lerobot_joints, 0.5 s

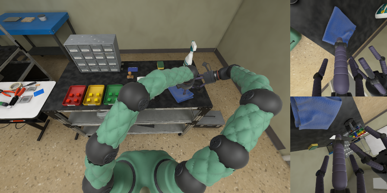R joints 31 26 14 68 34 77 63, 587 -352 190, 25 74 -62, -95 30 -3, 72. L joints -46 46 16 65 -25 46 136, 542 -296 177, 33 -23 -91, 91 -18 38, 73. Torso joints 189. Camera 48 -6 790, 57 -1 -82, -3 -100 0
{"right_j1.pos": 30.6, "right_j2.pos": 26.2, "right_j3.pos": 13.6, "right_j4.pos": 67.9, "right_j5.pos": 33.9, "right_j6.pos": 76.8, "right_j7.pos": 63.4, "right_grip.pos": 71, "left_j1.pos": -46.3, "left_j2.pos": 46.0, "left_j3.pos": 15.6, "left_j4.pos": 64.9, "left_j5.pos": -25.1, "left_j6.pos": 46.1, "left_j7.pos": 135.9, "left_grip.pos": 71, "t1.pos": 189.4}

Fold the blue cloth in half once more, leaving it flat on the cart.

{"done": true}
